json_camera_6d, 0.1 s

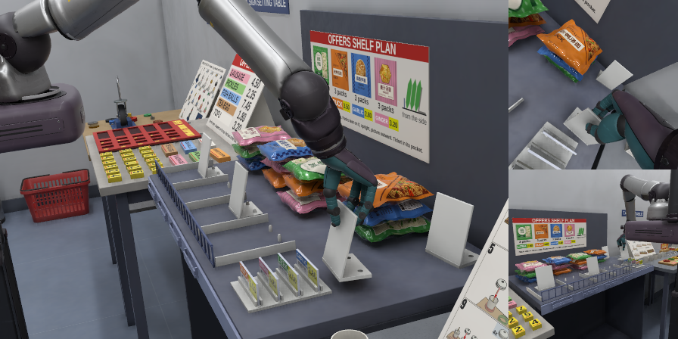R 150 86 1076, -13 97 21, 92 4 40, 0, tips 16 39 124, 20 54 126, 5 53 124, -13 50 122, -28 49 109. Base. Camera 527, -8 -95 -30
{"arm": {"position": [0.150, 0.086, 1.076], "rotation": [-0.377, -0.248, 0.892, 0.917, 0.037, 0.398], "gripper": 0.000, "thumb": [0.016, 0.039, 0.124], "index": [0.020, 0.054, 0.126], "middle": [0.005, 0.053, 0.124], "ring": [-0.013, 0.050, 0.122], "little": [-0.028, 0.049, 0.109]}, "base": [0.000, 0.000, 0.000]}

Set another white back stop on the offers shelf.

{"arm": {"position": [0.117, 0.056, 1.118], "rotation": [-0.364, -0.253, 0.896, 0.921, 0.043, 0.387], "gripper": 0.000, "thumb": [0.017, 0.054, 0.117], "index": [0.020, 0.042, 0.121], "middle": [0.005, 0.050, 0.123], "ring": [-0.013, 0.048, 0.121], "little": [-0.028, 0.050, 0.109]}, "base": [0.000, 0.000, 0.000]}
